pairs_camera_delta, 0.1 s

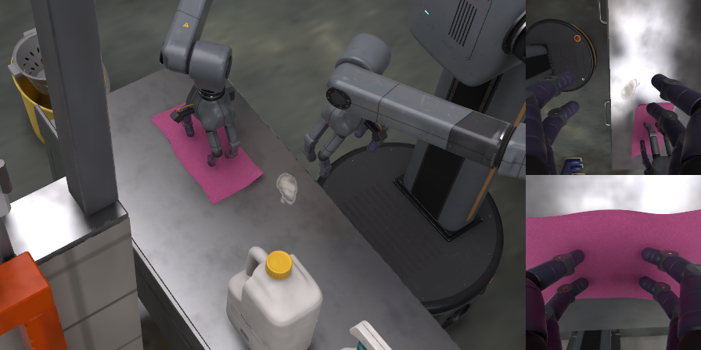R -121 -75 1979, -7 57 82, -54 -72 45, 74, tips 22 -47 176, 22 47 176, -22 46 176, -22 -46 176. L 161 -49 1769, -7 57 82, -84 41 -36, 99, tips 22 59 176, 22 -59 176, -22 -59 176, -22 59 176. Camera 2453, 7 -57 -82

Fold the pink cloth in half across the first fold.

R: position x=+0 y=+1 z=+2 grip=+1 thumb thumb_x=+0 thumb_y=+0 thumb_z=+0 index index_x=+0 index_y=+0 index_z=+0 middle middle_x=+0 middle_y=+0 middle_z=+0 ring ring_x=+0 ring_y=+0 ring_z=+0 | L: grip=+1 thumb thumb_x=+0 thumb_y=+0 thumb_z=+0 index index_x=+0 index_y=+0 index_z=+0 middle middle_x=+0 middle_y=+0 middle_z=+0 ring ring_x=+0 ring_y=+0 ring_z=+0
